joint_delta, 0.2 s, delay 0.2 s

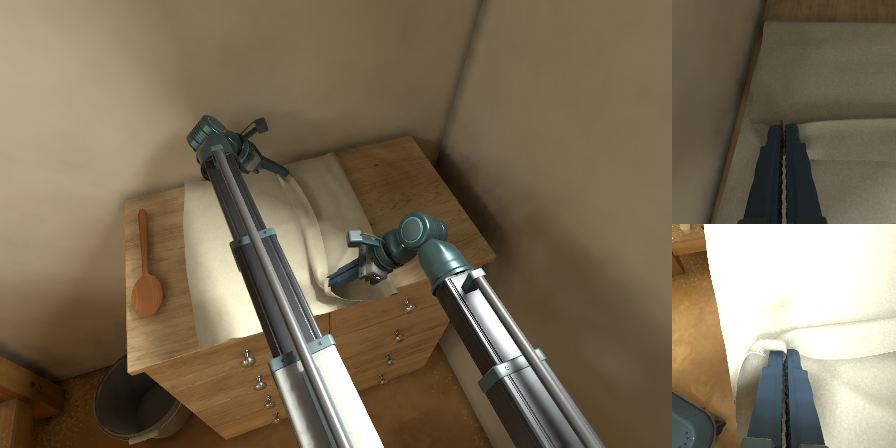R joints -46 119 119 38 -75 108, 430 435 909, -26 60 -76, 92 40 0, 2. L joints 51 184 190 41 -86 94, 665 693 909, 55 -35 -76, -54 -84 0, 2. Torso joints 602. Camera 68 258 1624, 56 26 -79, 44 -90 1

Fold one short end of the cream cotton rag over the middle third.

R499500500498501501502 L500500500497501499502
